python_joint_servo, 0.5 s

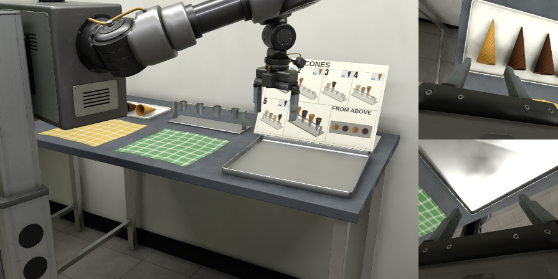R joints 119 45 -122 108 -74 16 150, 500 -350 1034, 0 0 -100, 0 -100 0, 110. L joints 75 77 -78 86 -65 -12 110, 524 629 944, 39 10 -92, 25 -97 0, 63. Torso joints 757. Base. Camera -501 -1082 1369, 67 67 -32, 70 -71 0
right.servo_j([2.083, 0.782, -2.122, 1.885, -1.294, 0.285, 2.615])
right.gripper.move(0.110)
left.servo_j([1.313, 1.348, -1.367, 1.510, -1.133, -0.207, 1.923])
left.gripper.move(0.063)
torso.move(0.757)
base.move(0.000, 0.000, 0.000)

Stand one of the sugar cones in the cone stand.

right.servo_j([2.083, 0.783, -2.122, 1.887, -1.294, 0.284, 2.615])
left.servo_j([1.193, 1.256, -1.400, 1.347, -0.960, -0.203, 1.850])
left.gripper.move(0.060)
